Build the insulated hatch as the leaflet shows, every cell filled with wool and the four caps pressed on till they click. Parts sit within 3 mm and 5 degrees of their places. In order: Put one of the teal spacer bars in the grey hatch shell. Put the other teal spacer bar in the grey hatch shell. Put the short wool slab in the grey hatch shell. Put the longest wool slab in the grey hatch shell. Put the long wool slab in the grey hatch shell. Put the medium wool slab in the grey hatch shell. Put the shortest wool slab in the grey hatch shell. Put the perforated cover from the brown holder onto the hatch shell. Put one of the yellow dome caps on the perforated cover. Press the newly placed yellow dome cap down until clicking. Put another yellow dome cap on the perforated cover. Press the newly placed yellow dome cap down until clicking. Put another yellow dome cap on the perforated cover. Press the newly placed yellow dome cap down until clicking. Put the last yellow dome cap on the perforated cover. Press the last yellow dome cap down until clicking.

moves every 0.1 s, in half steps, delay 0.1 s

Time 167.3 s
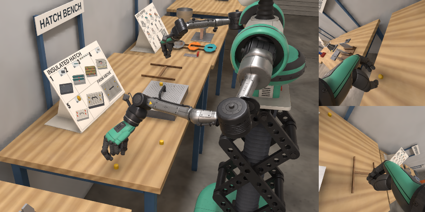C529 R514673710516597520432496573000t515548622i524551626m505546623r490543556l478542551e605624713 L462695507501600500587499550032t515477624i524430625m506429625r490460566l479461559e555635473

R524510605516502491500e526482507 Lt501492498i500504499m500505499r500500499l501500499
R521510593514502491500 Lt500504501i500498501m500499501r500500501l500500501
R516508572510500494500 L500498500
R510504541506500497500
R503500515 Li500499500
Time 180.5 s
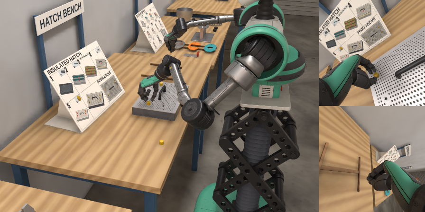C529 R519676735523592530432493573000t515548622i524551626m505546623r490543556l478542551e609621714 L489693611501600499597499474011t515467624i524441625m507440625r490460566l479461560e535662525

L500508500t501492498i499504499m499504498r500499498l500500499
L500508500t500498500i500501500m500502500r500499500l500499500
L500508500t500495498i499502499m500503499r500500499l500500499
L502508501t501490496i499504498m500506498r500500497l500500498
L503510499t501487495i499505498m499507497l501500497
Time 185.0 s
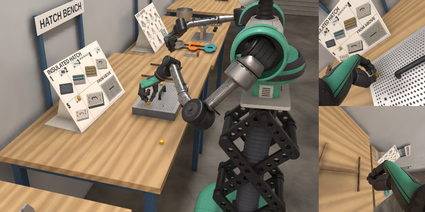C529 R519676735523592530432493573000t515548622i524551626m505546623r490543556l478542551e609621714 L489692612501600499597499474005t515462624i523441625m506442624r490459561l478460555e535662525

Lt500500501i500500501m500500501r500501505l501501504
Lt500498501i500503501m500503501
Lt500497500i500504500m500504500
Lt500495500i500506500m500505500l500500501
Li500506500m500505500
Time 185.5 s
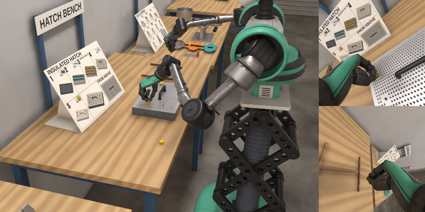C529 R519676735523592530432493573000t515548622i524551626m505546623r490543556l478542551e609621714 L489692612501600499597499474000t515459624i523445626m506446625r490460566l479461559e535662525

Lt500499500i500501500m500501500
Lt500493498i499503499m500503499r500500498l500500499
Li499503498r500500497l500500497
Lm500503499
Li500503499r500500497l501500497
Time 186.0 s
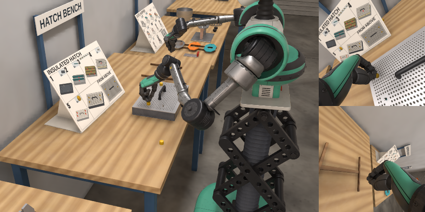C529 R519676735523592530432493573000t515548622i524551626m505546623r490543556l478542551e609621714 L489692612501600499597499474000t515456624i523448625m506448625r491460563l479461557e535662525

Lr500500497
Ll500499498
Lr499499498
Ll500499499
hold
Lr500499499
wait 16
L501470498t500496499i499502499m500502499
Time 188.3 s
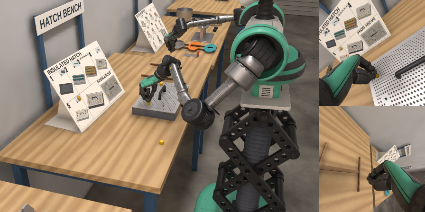C529 R519676735523592530432493573000t515548622i524551626m505546623r490543556l478542551e609621714 L489692612501600499597499474000t515456624i524448626m506448625r490458559l479459554e535662525

L500442496500504500500t500504500i500496500m500495500r500500502l500500502
L498428478502512505500t500514500i502488500m500488500r500502503l501502503
L492436460502520510500t500516500i500485500m500484500r500503504l501502503
L490454443502528513500t500515500i500488500m500488500r500502503l500501503e499474420
L487474434501532514500r500500502e510472404
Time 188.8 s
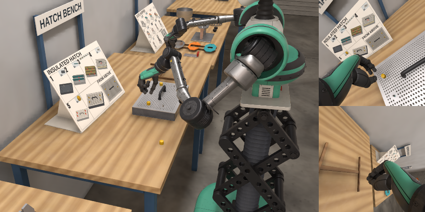C529 R519676735523592530432493573000t515548622i524551626m505546623r490543556l478542551e609621714 L488679606496600500593504465020t515470624i524435625m506435625r490461563l479461557e533657516

L487488430503534515500
L492492430504536514500r500499501l500500501
L495492427502536513500r500499501
L500494423502538510500r500499501
L508498421499538506500
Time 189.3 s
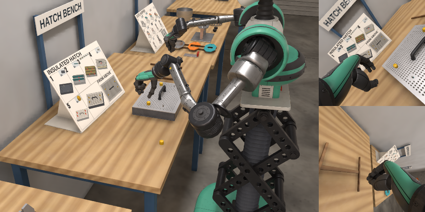C529 R519676735523592530432493573000t515548622i524551626m505546623r490543556l478542551e609621714 L485675588484599505576516438030t515476624i524431625m506431625r490460565l478461559e542646489

L518500419497538501500r500500501
L528502417496536495500
L538506416492536489500
L544510417491536486500
L546512418490536485500
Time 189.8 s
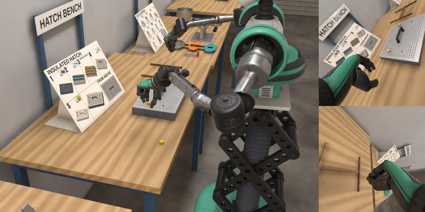C529 R519676735523592530432493573000t515548622i524551626m505546623r490543556l478542551e609621714 L492676567489599506552511415030t515476624i524431625m506431625r490460566l478461559e554622470

L544522421490532485500
L541536427491530486500
L531552442493524487500
L522566458496518491500
L514570478497510494500
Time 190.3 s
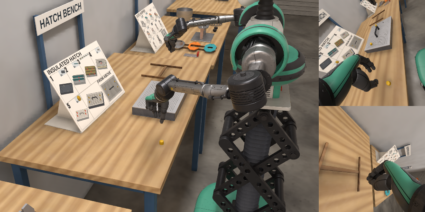C529 R519676735523592530432493573000t515548622i524551626m505546623r490543556l478542551e609621714 L502685549500600501529501404030t515476624i524431625m506431625r490460566l478461559e560609466

L507562490
L504536497498502499500
L501512498
hold
hold
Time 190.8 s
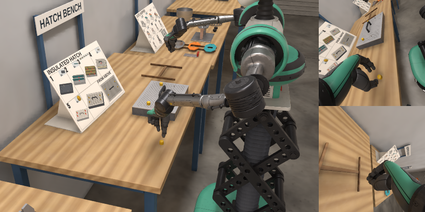C529 R519676735523592530432493573000t515548622i524551626m505546623r490543556l478542551e609621714 L504695547501600500525499403030t515476624i524431625m506431625r490460566l478461559e559614467

hold
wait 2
L499524502
L498546504499500502500
L499554502
L500544500
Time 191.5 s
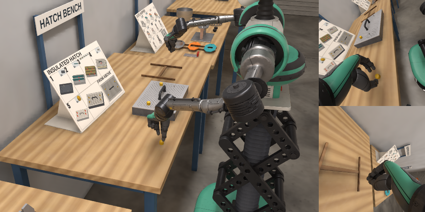C529 R519676735523592530432493573000t515548622i524551626m505546623r490543556l478542551e609622714 L503702547501600499525499403030t515476624i524431625m506431625r490460566l478461559e558619468

L500532500
L500520500
L502510501
hold
hold
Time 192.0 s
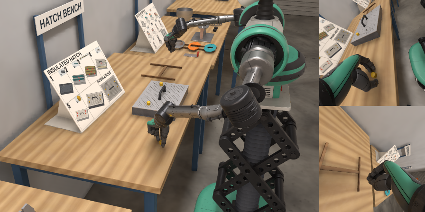C529 R519676735523592530432493573000t515548622i524551626m505546623r490543556l478542551e609621714 L504707547501600499525499403030t515476624i523431625m506431625r490460566l478461559e557622468

L501504498i499499500
L501506498
Lt500499500
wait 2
L500502500m500499500
L500498500
L500496500t501500500i501499500
hold
Li501500500
Li500501500
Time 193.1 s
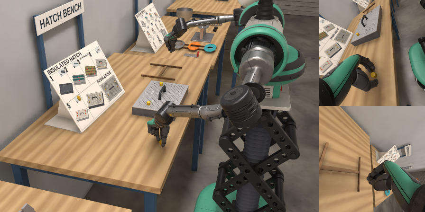C529 R519676735523592530432493573000t515548622i524551626m505546623r490543556l478542551e609622714 L504707547501600499525499403030t515476624i524430625m506430625r490460566l478461559e557622468

hold
Lt500495500i499505500m500505500
Lt500489500i500510500m500511500
Lt500491500m500509500
Lt500496499i500502499m500502499r500500499
Lt500492497i499504498m500503498r500500497l501499498
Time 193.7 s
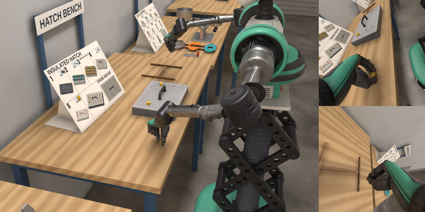C529 R519676735523592530432493573000t515548622i524551626m505546623r490543556l478542551e609621714 L504707547501600499525499403013t516467624i524439625m506439625r490460566l478461559e557622468

Lt501489497i499505499m500505498
L500492500t500491498i499505499r500500497l501499497
L500478500i499505499r500500497
L500458500t500491497i499506498m500505498r500500497l500500498
L500438500r500500497l500500498
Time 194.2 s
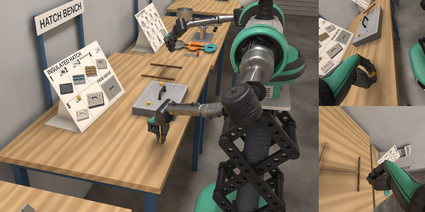C529 R519676735523592530432493573000t515548622i524551626m505546623r490543556l478542551e609621714 L503702547500600499525499403010t515465624i524440625m506440625r490460561l479460555e558619468

L500424500r500500497l500500498
L500416500
L500420500i499505499r500499498l500499498
L500430500
L500452500
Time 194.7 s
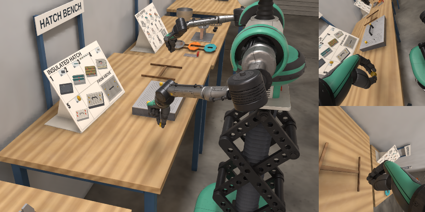C529 R519676735523592530432493573000t515548622i524551626m505546623r490543556l478542551e609621714 L503683547500600499525499403010t515465624i524440625m506440625r491459558l479459552e560606466

L500478500r499499499l500499499
hold
L500500500
Lr500499499l500500499
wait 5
L501494528503502504500
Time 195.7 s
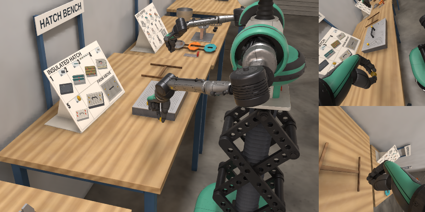C529 R519676735523592530432493573000t515548622i524551626m505546623r490543556l478542551e609621714 L503680547501600499525499403010t515465624i524440625m506440625r490458556l478458551e561605466

L505488559504508509500
L507484585506512514500
L509484599507514517500
L508486608506514514500e453600538
L507490612504514509500
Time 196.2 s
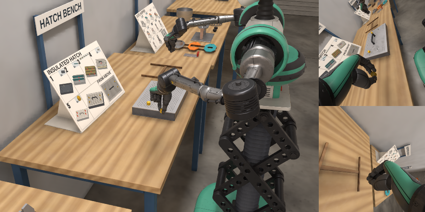C529 R519676735523592530432493573000t515548622i524551626m505546623r490543556l478542551e609621714 L504677566491600504516505402010t515465624i524440625m506440625r490458556l478458551e553624471

L504494613502514501500
L502502612497514494500
L501510609494514490500
L501520605491514486500
L500538586493510487500
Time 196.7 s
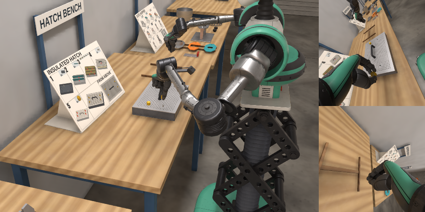C529 R519676735523592530432493573000t515548622i524551626m505546623r490543556l478542551e609621714 L505678595495600503504503400010t515465624i524440625m506440625r490458556l478458551e535646496

L500556561496506491500
L501564532498504495500
L501558514
L501536503
hold
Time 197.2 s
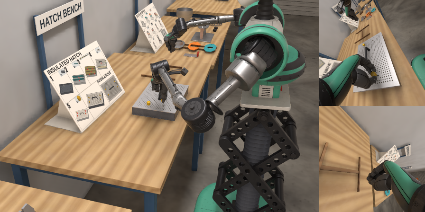C529 R519676735523592530432493573000t515548622i524551626m505546623r490543556l478542551e609622714 L505692606502600499499499400010t515465624i524440625m506440625r490458556l478458551e534653506

hold
hold
hold
hold
L500500500
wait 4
Lt501492498r500499500
hold
